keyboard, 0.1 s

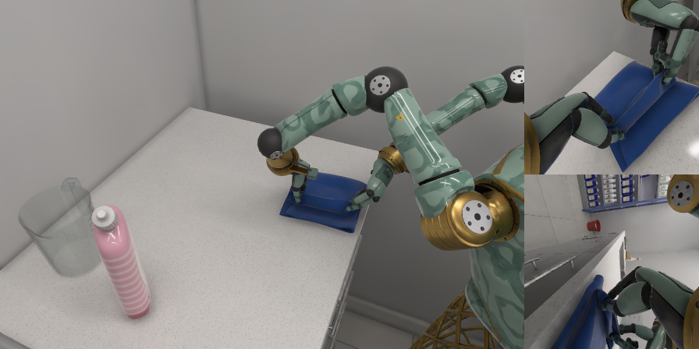R 187 595 611, -64 76 7, -32 -19 -93, 0, tips 12 34 105, 13 47 106, 6 38 53. L 81 597 645, 7 99 -15, -41 -11 -90, 0, tips 13 -27 105, 14 -41 105, 6 -38 53. Camera 632, 0 64 77, 100 1 0

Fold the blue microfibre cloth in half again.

R> a1 L> a1 f1 w1
